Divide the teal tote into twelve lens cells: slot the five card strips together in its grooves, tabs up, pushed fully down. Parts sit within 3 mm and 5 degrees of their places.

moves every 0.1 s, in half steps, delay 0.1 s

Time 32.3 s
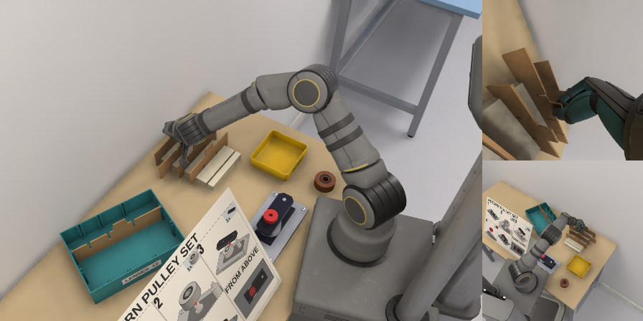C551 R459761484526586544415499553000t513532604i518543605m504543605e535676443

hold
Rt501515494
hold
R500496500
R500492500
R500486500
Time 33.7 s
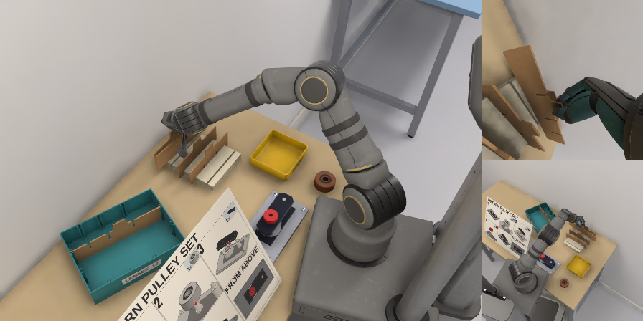C551 R459749484526586544415499553000t514533604i519543604m504543605e539670440

R501438502
R501448502
R501456502
R500468500
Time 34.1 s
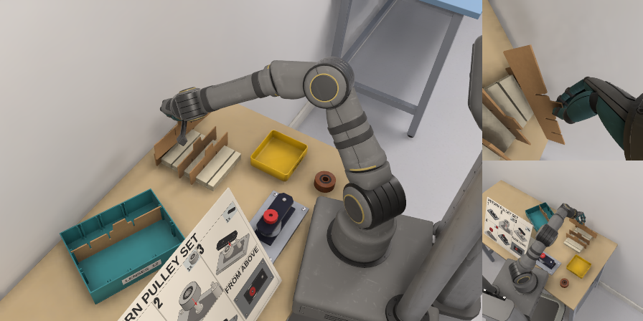C551 R459739484526586544415499553000t514533604i519543604m504543605e543667438

R498476501
R498488501
hold
hold
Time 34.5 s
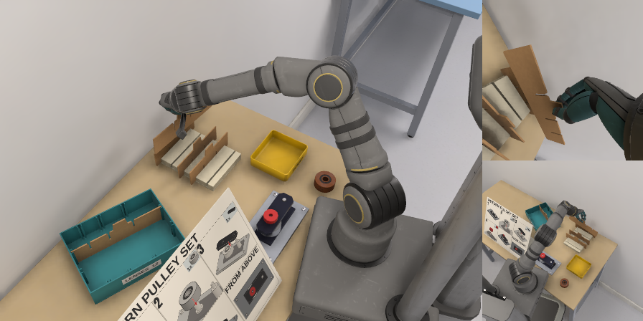C551 R459735484526586544415499553000t514533604i519543604m504543605e543667438

hold
Rt502515494m500493497
hold
hold
R500500500
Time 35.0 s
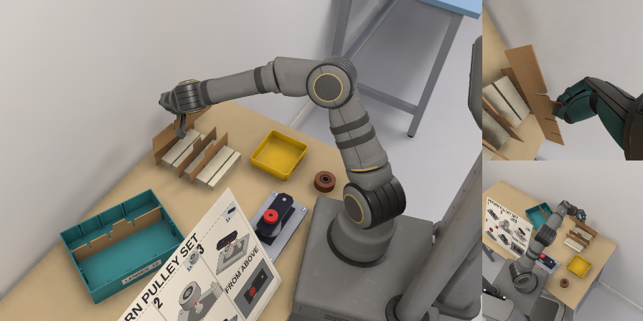C551 R459735484526586544415499553000t514532604i519543604m504543605e543667438

hold
hold
R501500497500498500500
R502498492499496498500
R506496483499492498500
